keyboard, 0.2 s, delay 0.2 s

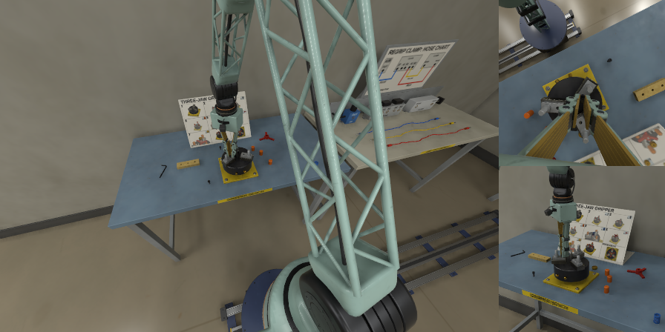R -96 601 638, 0 100 0, -95 0 31, 11. Camera 745, 0 74 67, 100 0 0

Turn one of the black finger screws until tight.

> r6 x11
